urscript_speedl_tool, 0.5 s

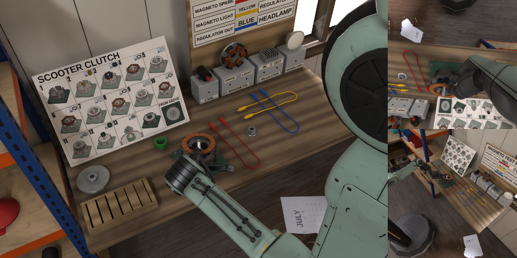R -38 765 630, 8 22 97, -17 96 -20, 0, tips 19 49 148, 22 65 150, 8 54 76, -13 52 67. Camera 856, -4 72 69, 100 6 0

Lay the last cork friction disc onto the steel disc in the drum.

speedl(in_tool([0.001, 0.021, 0.003, 0.00, 0.02, 0.00]), a=5)
rq_move(254)
set_thumb([0.000, 0.000, 0.000])
set_index([0.000, 0.000, 0.000])
set_middle([0.000, 0.000, 0.000])
set_ring([0.000, 0.000, 0.000])
